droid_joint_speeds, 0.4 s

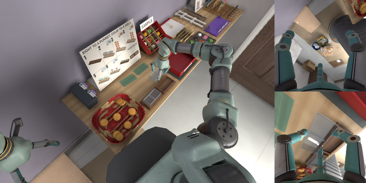R joints 98 61 -116 84 -109 84 -15, 500 -458 63, 0 0 -100, -98 -21 0, 71, tips 0 -46 146, 37 22 146, -37 22 146. L joints 120 62 -96 121 -111 125 -73, 379 303 294, 0 0 -100, 0 -100 0, 142, tips 0 82 147, 71 -41 147, -71 -41 147. Torso joints 307. Base. Camera 109 100 873, 38 -37 -85, -63 -77 5

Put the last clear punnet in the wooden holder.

[0.20, 0.33, -0.16, 0.51, -0.16, 0.04, 0.22, 0.50, 0.000, 0.000, 0.000, 0.000, 0.000, 0.000, -0.001, 0.002, 0.000, 0.03, -0.01, 0.00, -0.02, 0.01, 0.03, -0.02, 0.00, 0.000, 0.000, 0.000, 0.000, 0.000, 0.000, 0.000, 0.000, 0.000, -0.012, 0.000, 0.000, 0.000]
